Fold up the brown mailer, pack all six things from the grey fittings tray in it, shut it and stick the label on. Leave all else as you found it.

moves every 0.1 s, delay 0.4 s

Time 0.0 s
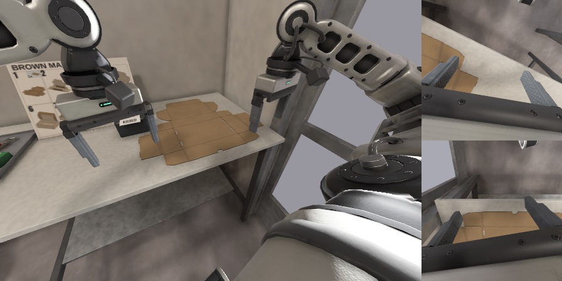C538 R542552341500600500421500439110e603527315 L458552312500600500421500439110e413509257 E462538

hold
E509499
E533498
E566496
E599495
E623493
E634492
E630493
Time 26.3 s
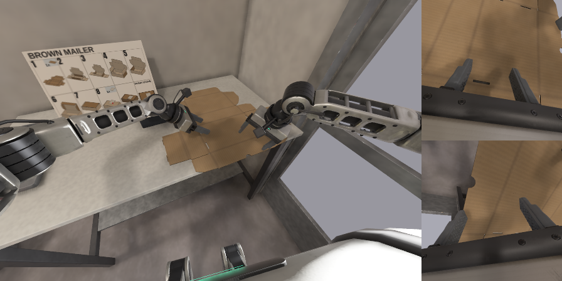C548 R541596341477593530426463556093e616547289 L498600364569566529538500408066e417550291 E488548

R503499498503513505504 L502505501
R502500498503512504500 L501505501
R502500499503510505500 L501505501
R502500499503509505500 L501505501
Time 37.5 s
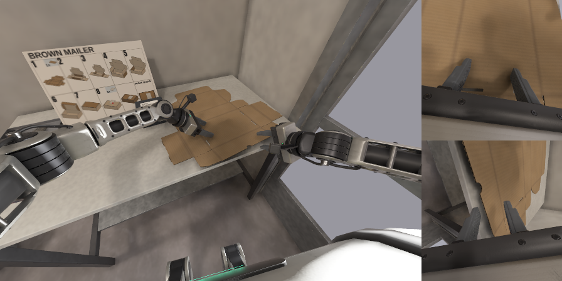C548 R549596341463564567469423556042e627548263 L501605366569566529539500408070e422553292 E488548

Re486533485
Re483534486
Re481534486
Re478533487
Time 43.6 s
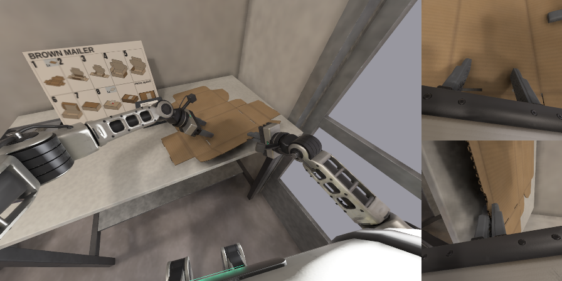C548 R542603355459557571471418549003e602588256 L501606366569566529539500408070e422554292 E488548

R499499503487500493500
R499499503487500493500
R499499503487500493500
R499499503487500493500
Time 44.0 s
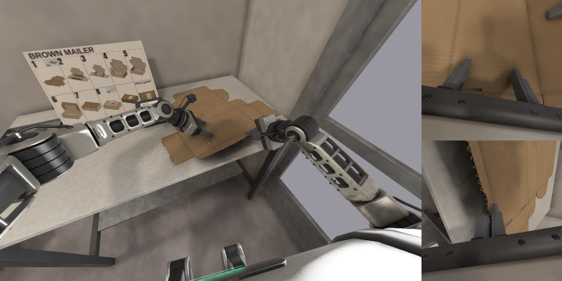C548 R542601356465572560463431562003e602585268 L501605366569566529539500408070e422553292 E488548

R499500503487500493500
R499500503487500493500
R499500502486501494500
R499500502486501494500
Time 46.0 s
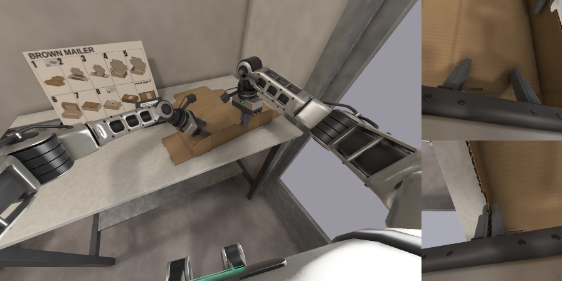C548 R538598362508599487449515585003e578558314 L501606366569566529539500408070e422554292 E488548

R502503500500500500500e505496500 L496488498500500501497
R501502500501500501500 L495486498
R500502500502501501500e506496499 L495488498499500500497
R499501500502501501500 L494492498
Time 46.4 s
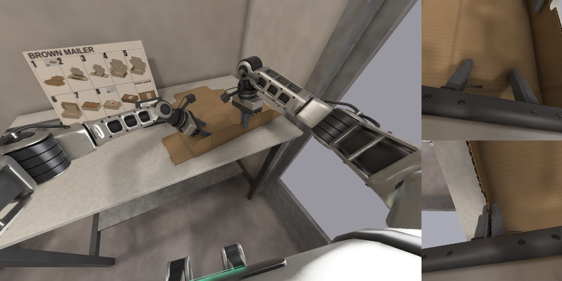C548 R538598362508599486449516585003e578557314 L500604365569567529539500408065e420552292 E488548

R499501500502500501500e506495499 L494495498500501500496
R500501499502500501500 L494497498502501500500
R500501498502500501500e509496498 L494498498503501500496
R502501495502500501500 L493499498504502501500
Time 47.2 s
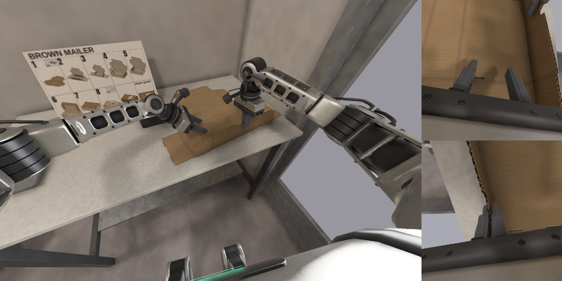C548 R539598361505600493449509586003e585554312 L495598363569566530537504407051e414549290 E488548

R508502484502500501500 L491499498510505503496e490497494
R508502482501500501500 L490498498511506503500
R508502482501499501500 L490497498512506504497
R508502482501499501500 L489499498513507504500
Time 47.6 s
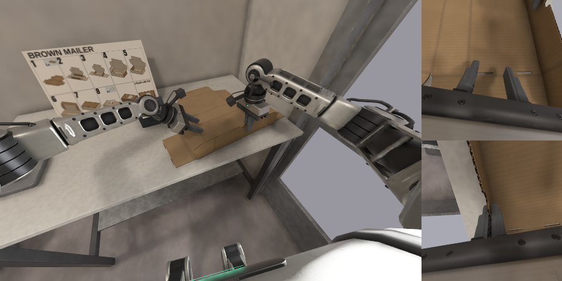C548 R541598356502600497449504586003e592554309 L491597362568565533531515406044e410549288 E488548

R509501481502500501500 L489499498513507504496
R508501481502500502500 L489499498514507504500
R508501482502500502500 L489498498515508505496
R508501483503500502500 L489500498515508505500
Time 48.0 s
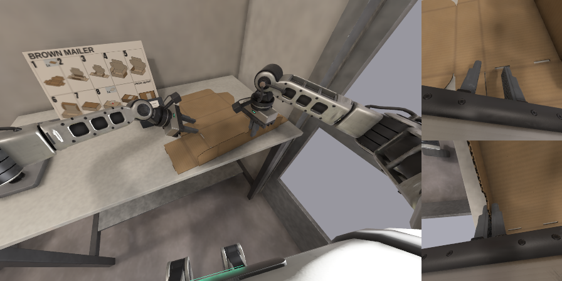C548 R544598349500600501449499586003e600554304 L487597361568562539521533408037e405549284 E488548

R508502484503500502500 L490499498516508505497
R508502485503499502500 L490499498516508505500
R507502485503499502500 L490499498515508505496
R506502486503500502500 L490501498515508505500
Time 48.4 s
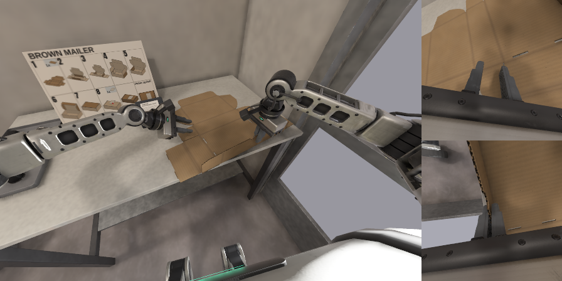C548 R547598341497600507450493586003e608553297 L482596360569558544508554416029e400551280 E488548

R506502488503500502500 L490500498515508504496
R505502491504500503500 L490500498515508504500
R504501492504500503500 L491500498515508504497
R504501494505500503500 L492500498514508505500
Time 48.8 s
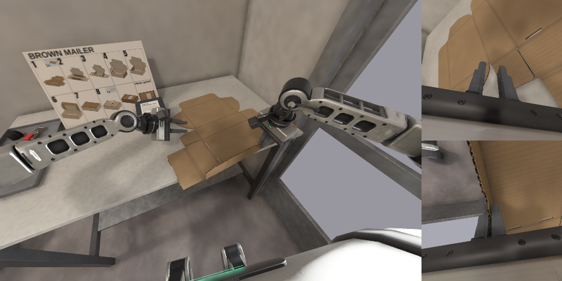C548 R550599335493599513450485585003e614550290 L478596359570552548494572431022e397555275 E488548

R503501496506500504500 L492500499513507504496
R503501497507500505500 L493499499512506504500
R502501497509500505500 L493500498511506504500
R502501498510500506500 L494499498511506503500
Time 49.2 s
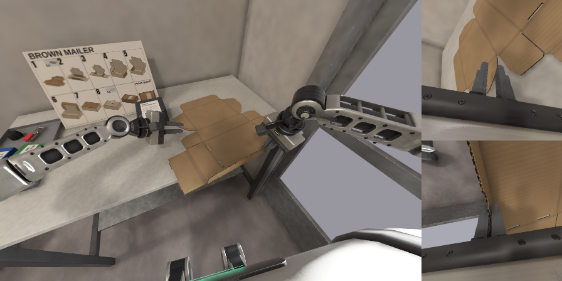C548 R552599332488597521451476584003e620547283 L473596358573546551482584449015e395560270 E488548

R502501498511500506500 L494500499509505502496
R502501498511500506500 L495500499508504502500
R502501498510500506500 L495500499507503502495
R502500498510500506500 L496500500506503502500
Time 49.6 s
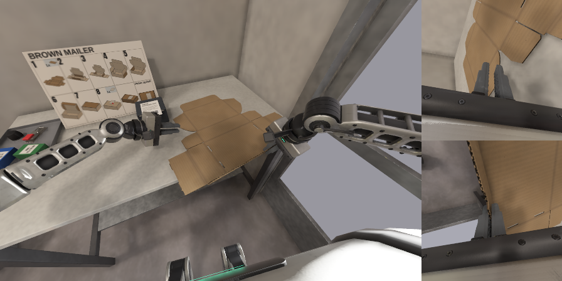C548 R552599330481592533453462579003e625541275 L470596357575541552474590466011e395564266 E488548

R501500498509500505500 L497500500504502502500
R501500498506500504500 L499500500502501501500
R501501499504500503500
R500501499
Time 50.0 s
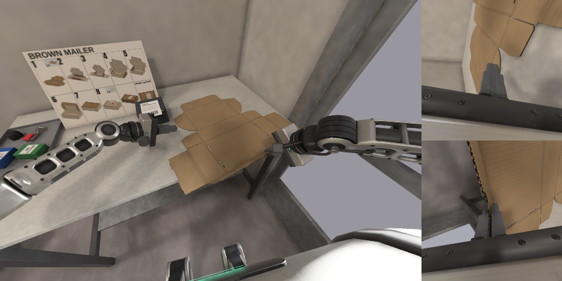C548 R553599330472584547457445572003e628533268 L468595357577538552470593477000e395567264 E488548

hold
R500500500500500500500
hold
hold
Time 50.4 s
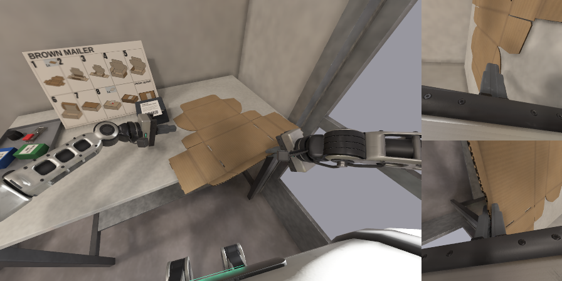C548 R553600329469579553460439568003e628530266 L468595357577537552469593479000e395567264 E488548

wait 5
Re501503498 Le500500500
hold
hold
hold
hold
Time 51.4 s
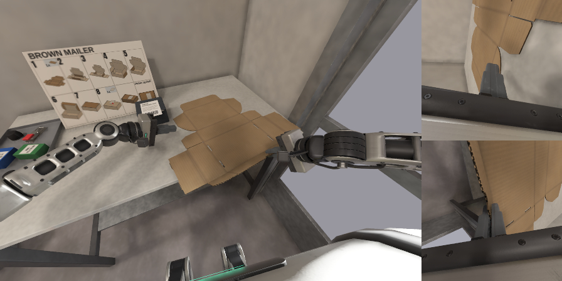C548 R554600329469579553460439568003e628530266 L468595357577537552469593479000e395567264 E488548

Re500502499
Le499497501
Re501500498
R500500500501500500500e500502499
R499501500
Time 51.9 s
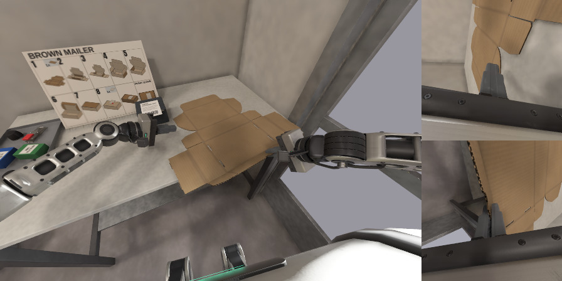C548 R554600329469579553460439568003e629530265 L468595357577537552469593479000e395567264 E488548

R500502499502500500500
R500502499
R500503499502500500500
R500503500503500500500
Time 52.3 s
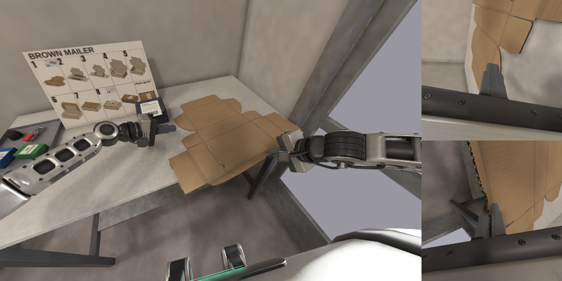C548 R553599329469579554460438568003e629530265 L468595357577537552469593479000e394566264 E488548

R501503500503500499500
R501504499503500499500
R501505499503500499500
R501506499503500498500
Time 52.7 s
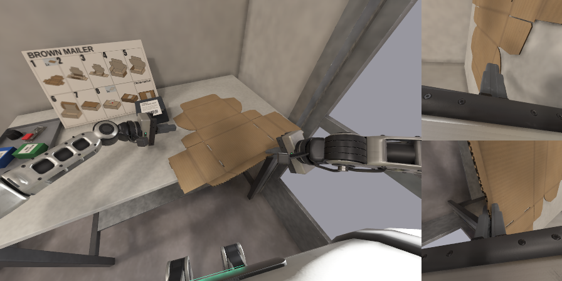C548 R553600329468577556461436566003e629530265 L468595357577537552469593479000e394566264 E488548

R501506499502500498500
hold
R501504500500500498500e499502502
R501504500500500498500e499502502
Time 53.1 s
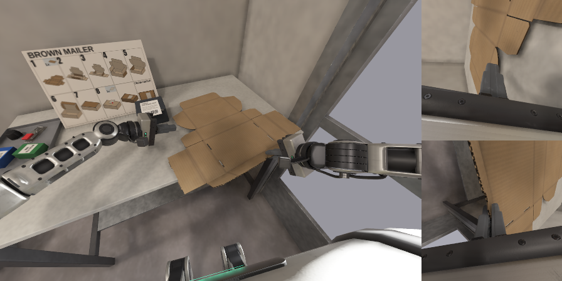C548 R553601329467573560461432562003e629530264 L468595357577537552469593479000e394566264 E488548

R500504500e499503502
Re499503502
Re499502502
Re500502502
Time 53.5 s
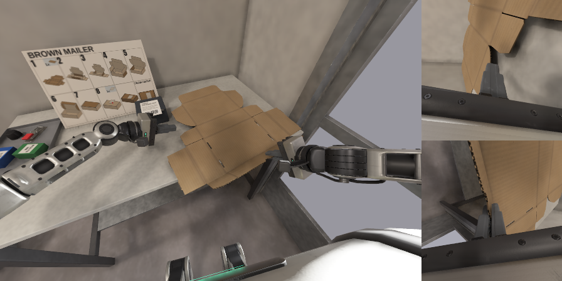C548 R553601328467572561461430561003e629530264 L468595357577537552469593479000e394566264 E488548

Re500502502
Re499503501
hold
hold
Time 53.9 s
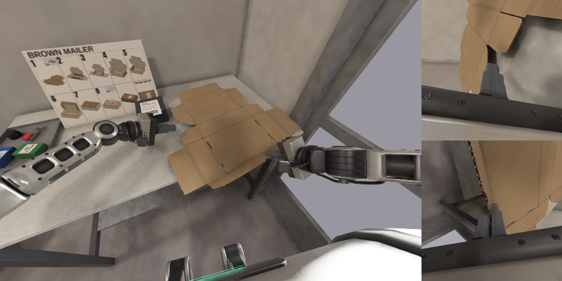C548 R553601328467572562461430560003e629530264 L468595357577537552469593479000e394566264 E488548

R500504500
hold
R501505500
R501506500499500498500
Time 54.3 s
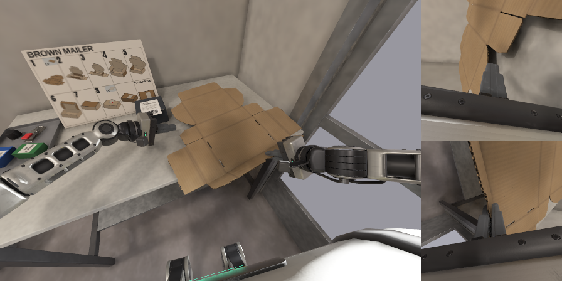C548 R553601328467572562461430560003e629530264 L468594357577537552469593479000e394566264 E488548

hold
R501507500498500497500
hold
hold
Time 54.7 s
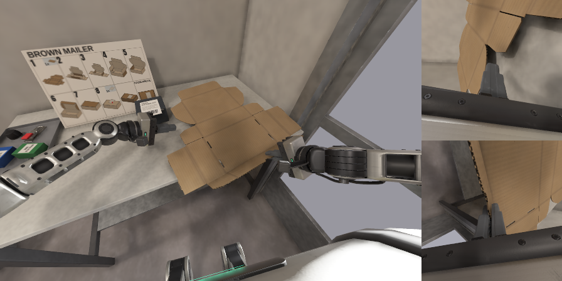C548 R553601328467571562461430560003e629530264 L468594357577537552469593479000e394566264 E488548

R501506500
hold
hold
hold
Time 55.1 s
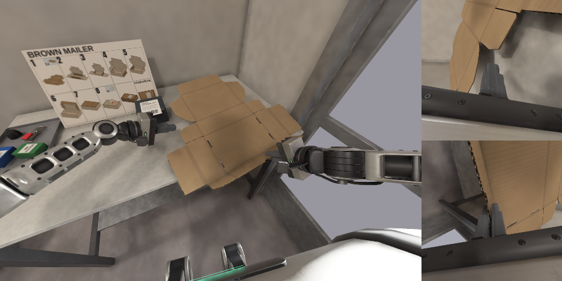C548 R553602328469572562461431560003e629531265 L468594357577537552469593479000e394566264 E488548

L503502502
L505503504
L507503506
L509503507
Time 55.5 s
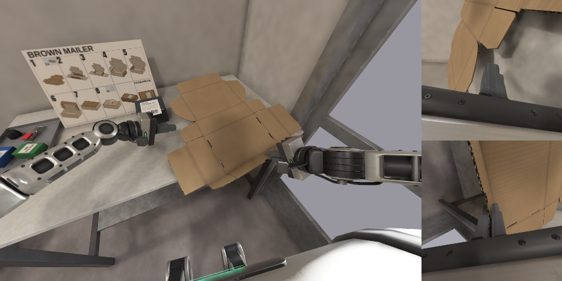C548 R553602328469572562461430560003e629531265 L468594357577537552469593479000e394566264 E488548

L510503508
L510502508
L512502509
L513502511
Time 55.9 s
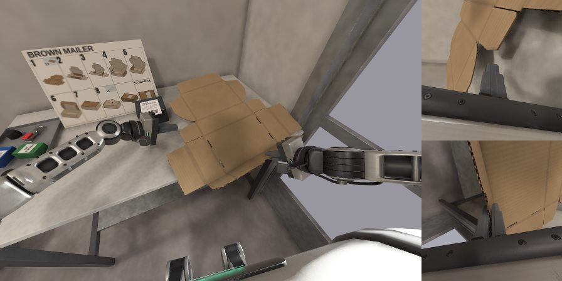C548 R553602328469572562461431560003e629531265 L470595359577537552469593479000e397567267 E488548

L515502512
L516502512
L516502512
L516501512
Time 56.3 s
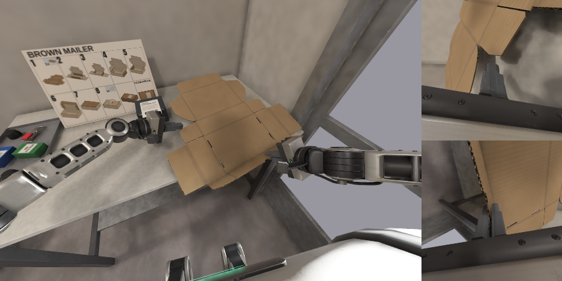C548 R553602328469572562461431560003e629531265 L475596362577537552469593479000e401568271 E488548

L514501511
L512501510
L510501508
L508501505
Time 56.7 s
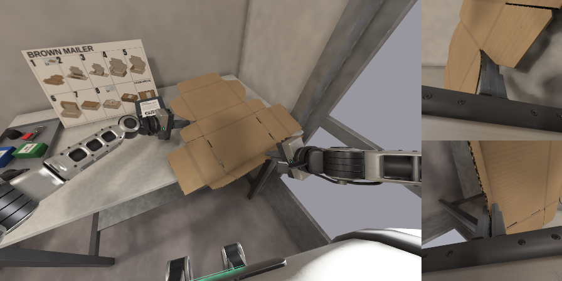C548 R553602328469572562461431560003e629531265 L482597367577537552469593479000e407568276 E488548

L504501503
hold
L500500501
hold
